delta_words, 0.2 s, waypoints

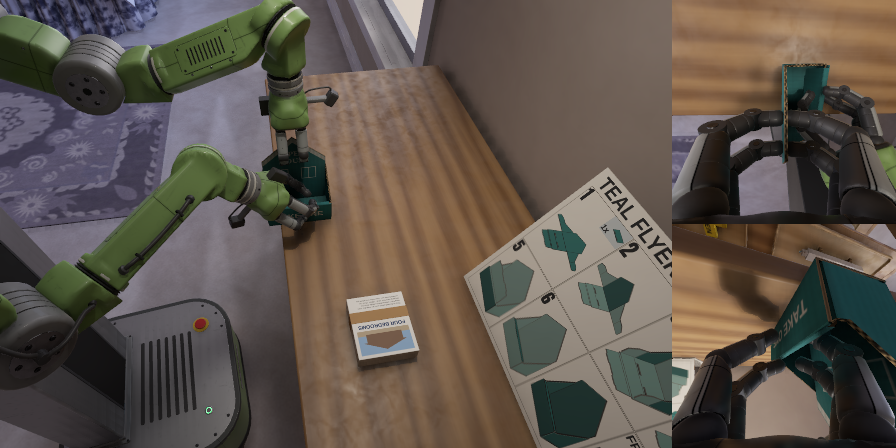R -53 620 546, 60 72 35, -48 -3 88, 21, tips 19 -13 143, 18 24 150, -18 21 142, -18 -6 139. L -78 543 611, 2 100 -4, 15 -4 -99, 0, tips 19 7 129, 18 -7 128, -18 -7 128, -18 8 127. Base. Camera 1406, 1 78 63, 100 -1 0

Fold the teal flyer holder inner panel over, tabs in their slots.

R left 3 down 24 near 11 tipnear 2 cw 1 tipleft 2 close 15t500499500i500487498m500500500r500483507 L left 5 down 12 away 11 tipaway 1 tipleft 1t500485491i500519486m500519486r500480488 B500500500
